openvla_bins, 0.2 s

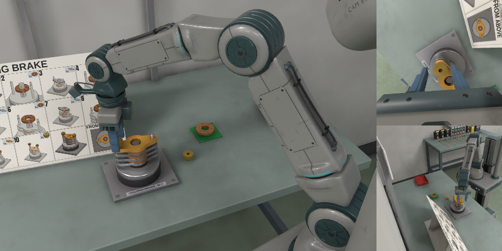R -181 38 1040, 1 79 61, 6 -61 79, 48. Camera 1657, -1 -79 -61

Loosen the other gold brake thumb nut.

128 131 132 129 157 151 111
